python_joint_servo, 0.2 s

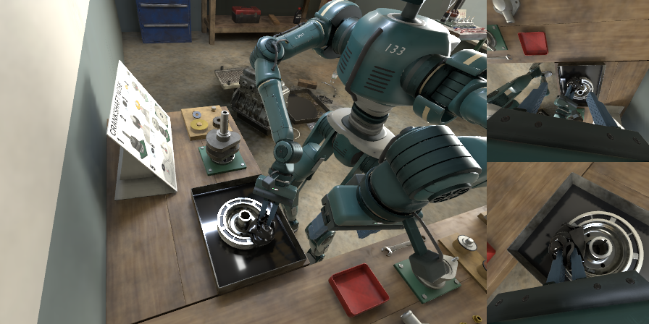R joints 85 -8 -120 71 -118 39 62, 508 156 72, 42 34 -84, 64 -77 0, 12. L joints 109 48 -103 64 -67 98 82, 535 347 334, -9 -19 -98, 91 -42 0, 76. Torso joints 456. Base. Camera 819 443 699, -42 -58 -70, -86 49 11
right.servo_j([1.481, -0.140, -2.101, 1.242, -2.068, 0.679, 1.082])
right.gripper.move(0.012)
left.servo_j([1.898, 0.840, -1.790, 1.124, -1.178, 1.718, 1.432])
left.gripper.move(0.076)
torso.move(0.456)
base.move(0.000, 0.000, 0.000)

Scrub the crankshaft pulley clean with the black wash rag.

right.servo_j([1.514, 0.002, -2.120, 1.464, -2.192, 0.704, 1.207])
right.gripper.move(0.008)
left.servo_j([1.898, 0.838, -1.790, 1.121, -1.178, 1.719, 1.431])
